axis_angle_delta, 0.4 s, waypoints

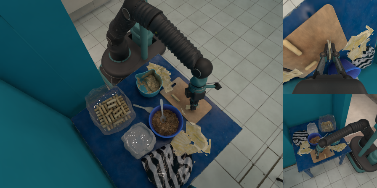R 87 692 32, 17 29 -94, 48 81 34, 3. Camera 423 738 764, -24 -33 -91, -76 65 -4

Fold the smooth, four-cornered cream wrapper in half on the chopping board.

position: -0.1 -0.3 0.6; rotation: 0.86 -0.51 0.00 17.3; gripper: 0.1
